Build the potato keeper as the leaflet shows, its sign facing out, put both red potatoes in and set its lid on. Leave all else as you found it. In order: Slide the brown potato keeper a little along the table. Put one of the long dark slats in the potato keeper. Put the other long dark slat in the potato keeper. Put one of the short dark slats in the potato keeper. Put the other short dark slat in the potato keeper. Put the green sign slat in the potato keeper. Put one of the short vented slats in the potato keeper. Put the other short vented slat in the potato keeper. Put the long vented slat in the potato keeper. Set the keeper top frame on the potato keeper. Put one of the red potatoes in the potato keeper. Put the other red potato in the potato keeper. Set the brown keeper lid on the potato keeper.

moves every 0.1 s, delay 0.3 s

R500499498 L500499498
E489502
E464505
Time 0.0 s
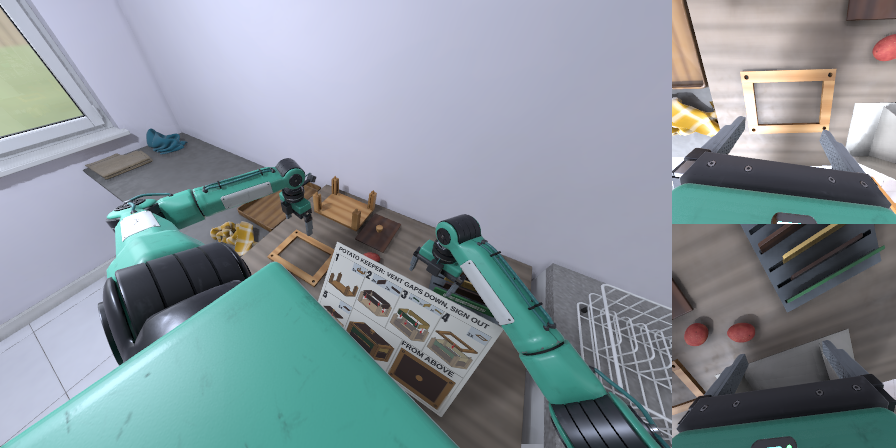C546 R571657334500600500570500428110e600620247 L467652388500600500570500428110e389597336 E545545

E432510
E406514
E399515
E415513
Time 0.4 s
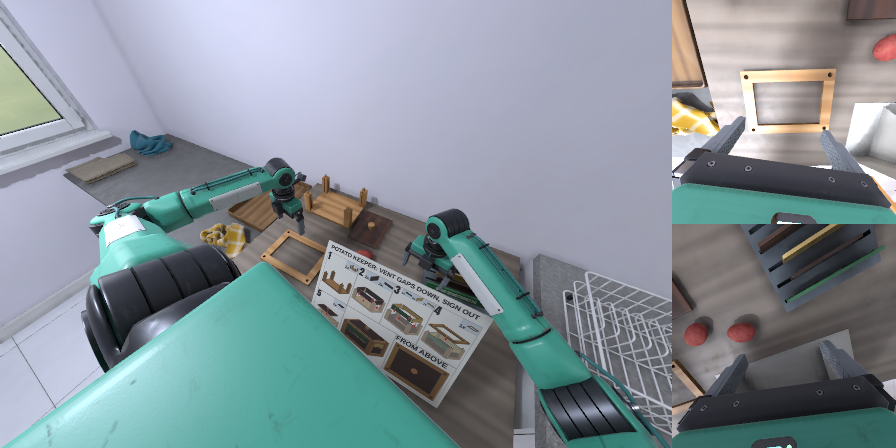C547 R557656342500600500578500437110e596619259 L447652383500600500578500438110e377596322 E538546

E446508
hold
hold
hold
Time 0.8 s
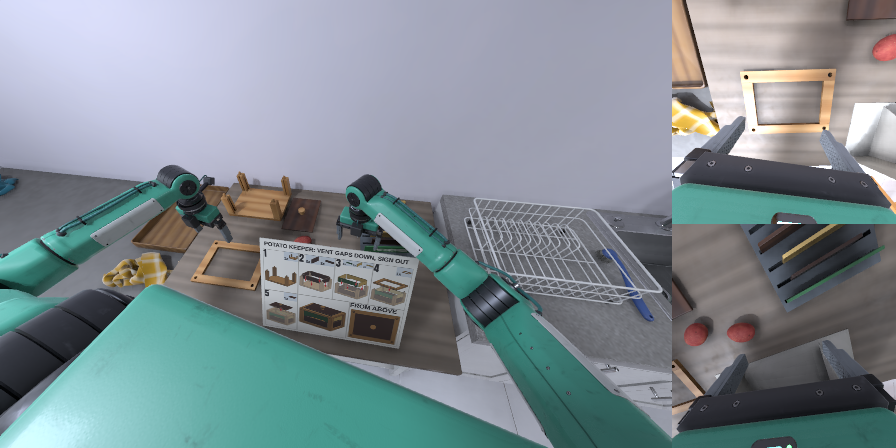C550 R511655355500600500596500471110e578618293 L394650353500600500596500471110e350595270 E517550

hold
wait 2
R500489499
R500478499
R501465499e507475514
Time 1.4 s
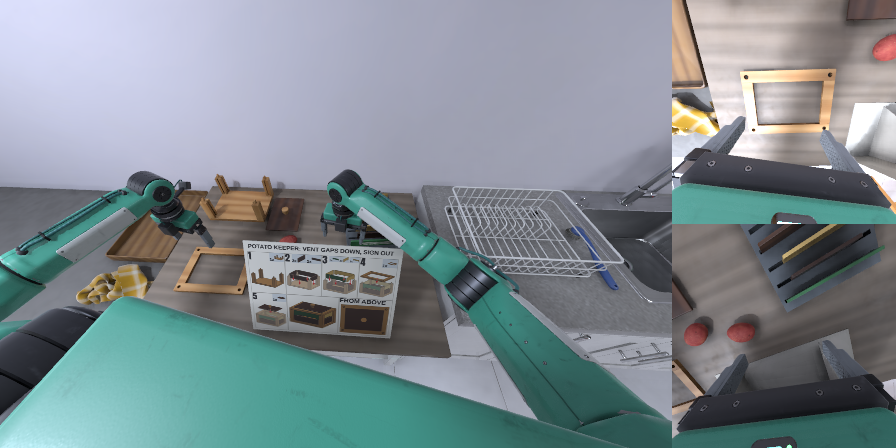C551 R506655356500600500597500474110e575618296 L389650349500600500597500474110e349595265 E515550

R502457499e515459521
R503453498e517450523
R503453497e516447521
R503452497e514444518
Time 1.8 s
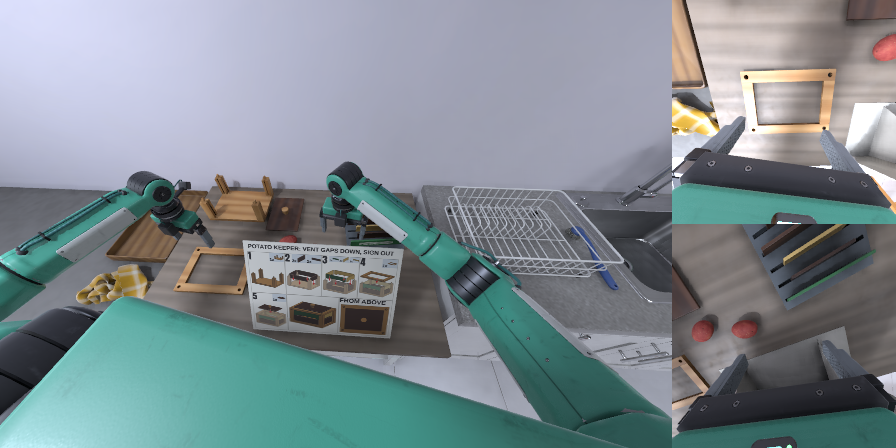C551 R506644356500600500597500474110e579608301 L389650349500600500597500474110e349595265 E515550

R503452498e512442515 L500498498
R505455497e511446510
R508460495e511458505
R515468491e517465500
